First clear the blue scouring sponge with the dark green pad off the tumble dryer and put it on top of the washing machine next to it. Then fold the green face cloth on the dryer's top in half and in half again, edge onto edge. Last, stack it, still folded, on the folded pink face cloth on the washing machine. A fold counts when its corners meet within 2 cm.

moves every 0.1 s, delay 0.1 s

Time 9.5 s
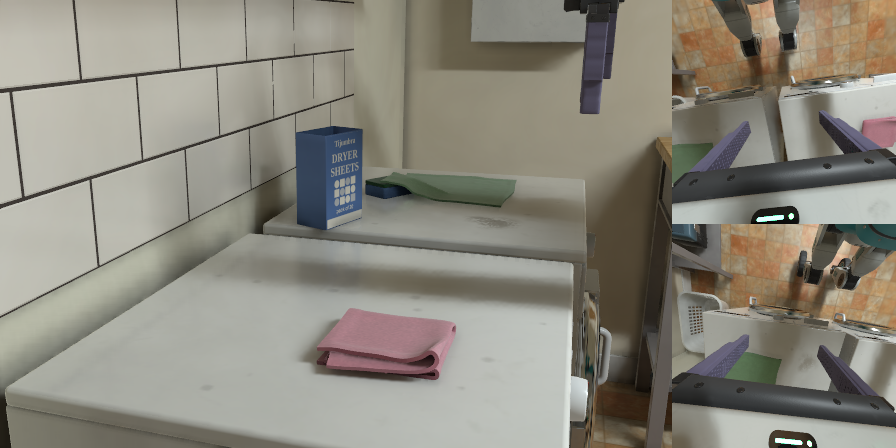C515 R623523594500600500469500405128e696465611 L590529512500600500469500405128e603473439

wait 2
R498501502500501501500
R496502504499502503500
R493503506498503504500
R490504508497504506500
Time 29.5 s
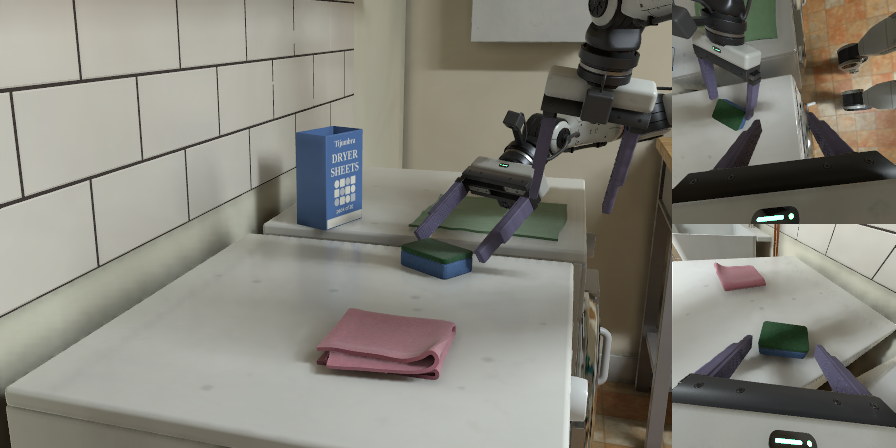C515 R542576515434556449439500579116e645539596 L579558491493596527595515471084e607485401

R516469522504497498500
R526485534510493495500
R533498541513492493500
R535504544513492493500
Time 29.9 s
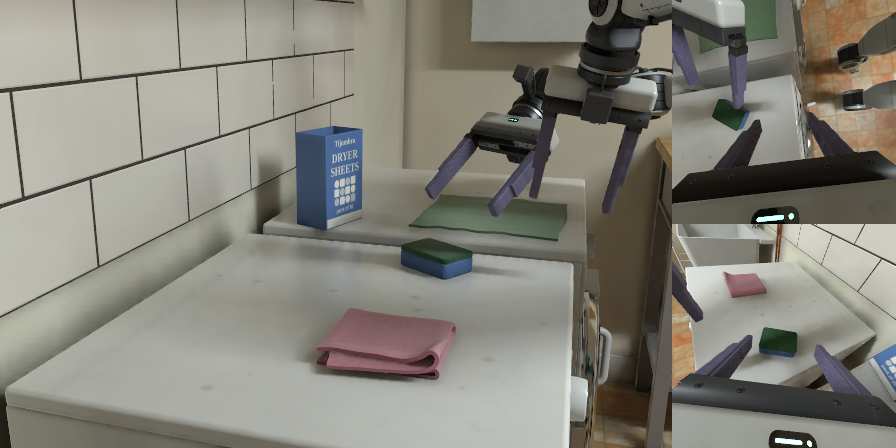C515 R551565526440564452434495575116e651530607 L579558491493596527595515471084e607485401

R535505545513492493500 L502502511
R534505545513492493500 L506506531
R534505545512492493500 L509509546
R535505545512492493500 L510510550e485491547
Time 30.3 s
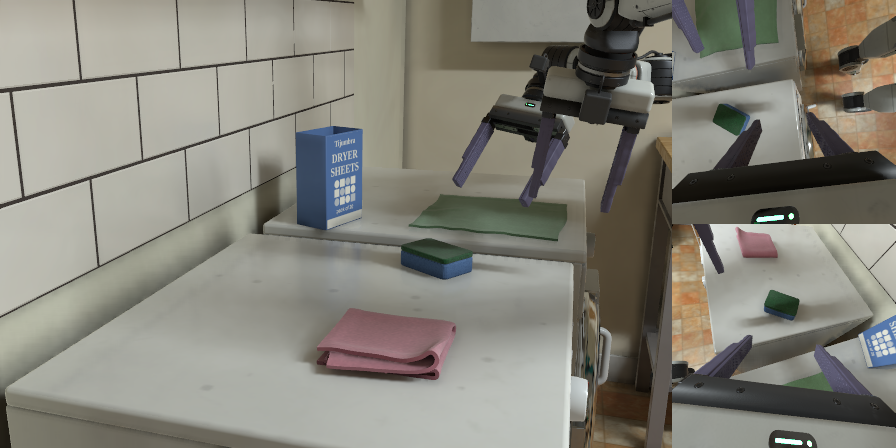C515 R564567543450576458427489567116e659526614 L581559497493596527595515471084e604484407

R535504545512492494500 L510510550e488492548
R535503546513492494500 L510510550e491496548
R535504546513493493500 L510510550
R534504546512493493500 L510510549
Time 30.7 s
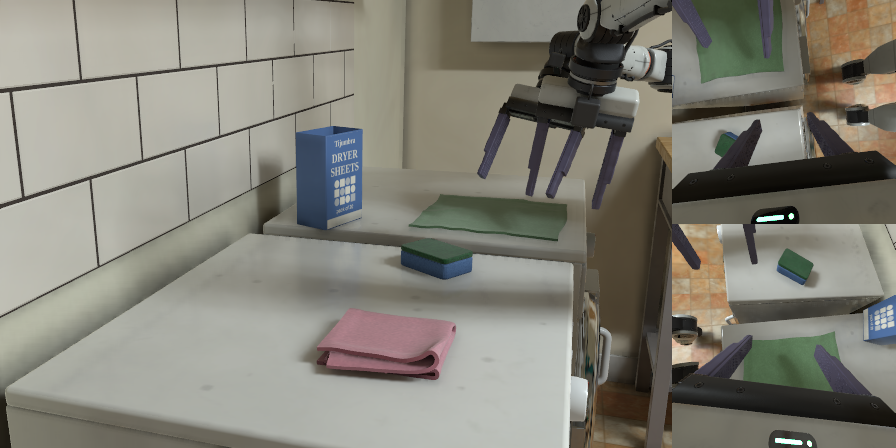C515 R579568562461586468418484556116e670522622 L585564519493596527595514471084e599481428

R534504546512493493500 L510510549
R534503546512492493500 L510510550
R534503546512492493500 L509508544
R534503546513493493500e524492508 L507506532
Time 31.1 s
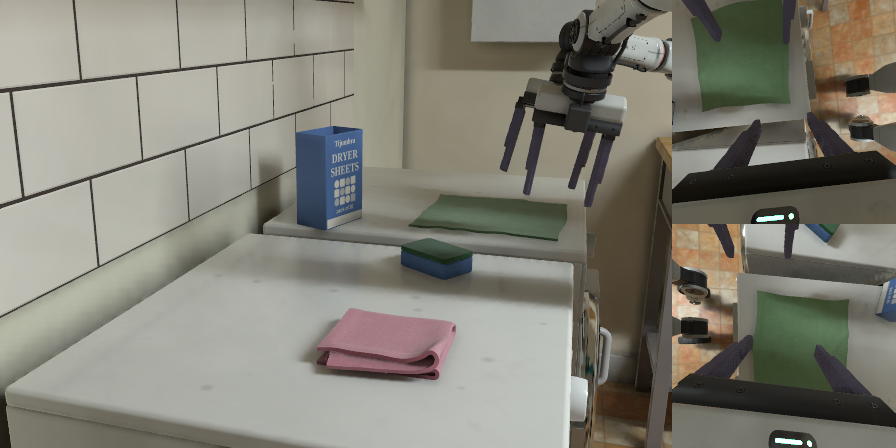C515 R596569585474595482411483542116e683518627 L591569543494596526595514471084e598485454

R530502540511494494500e521493506 L503503519
R522501530508495496500e515495504 L501501508
R514501519505497497500
hold
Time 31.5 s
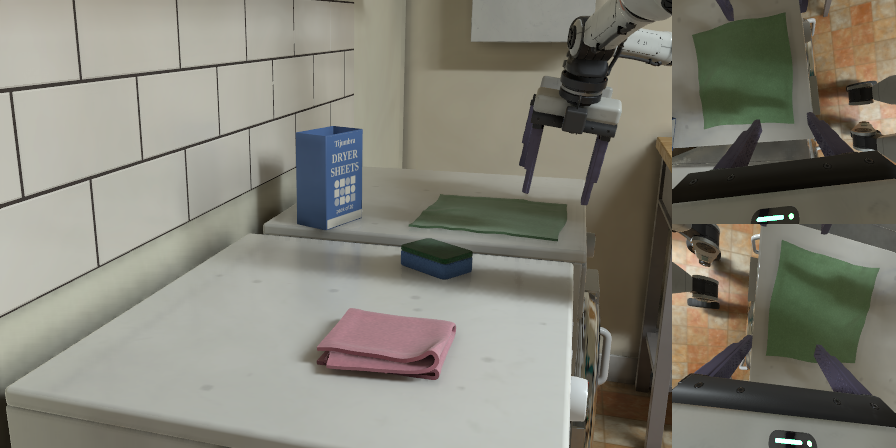C515 R608570600481598493406484532116e691516629 L592570550493596527595515471084e599486459

R501500501501500499500 L499500499
hold
hold
hold
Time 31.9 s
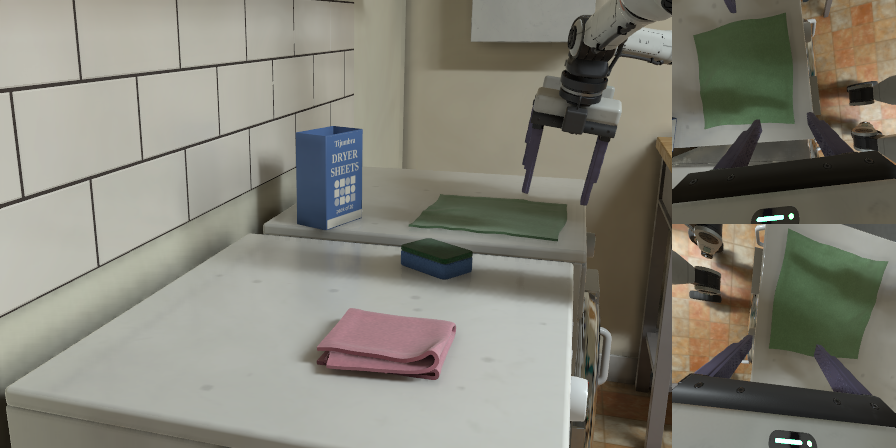C515 R609570601482598495406485531116e690516629 L592570550493596527595515471084e599486459

R504516501500503500460 L501515504500503500460
R508531502500505500460 L501530507500505500460
R507536502500503500460 L501535506500503500460e497517510
R503531501 L500530503501501500469e498513508
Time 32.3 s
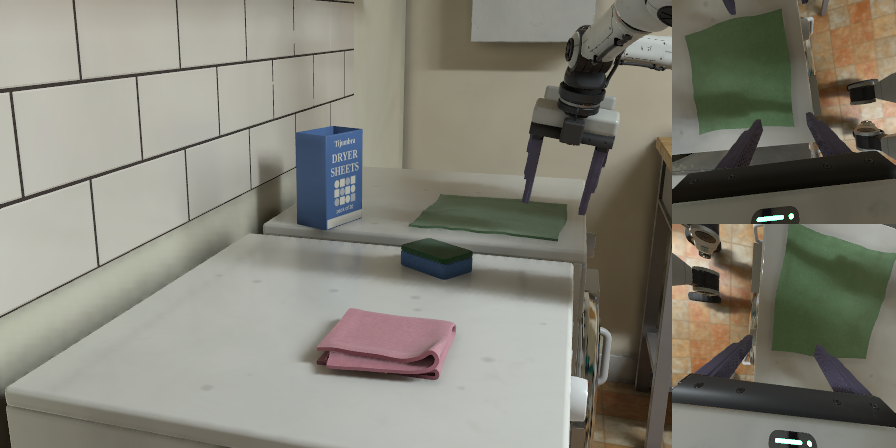C515 R610577601483598496407485535116e692518629 L592577551494596527593515468070e598490461

R501523499 L500523500
R500516499500500500460 L500516500
R500509500500500500464 L500508500
hold
